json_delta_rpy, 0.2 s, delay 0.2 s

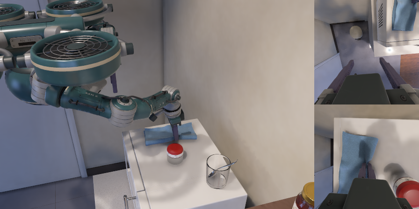R 452 -146 21, 14 14 -98, 0 -99 -14, 5. L 240 97 170, 0 0 -100, 0 -100 0, 80. Camera 171 -1022 761, 19 82 -53, 97 -25 -3

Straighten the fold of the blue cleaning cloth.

{"right": {"position": {"x": 0.0, "y": -3.4, "z": 1.0}, "grip": 0.30}}
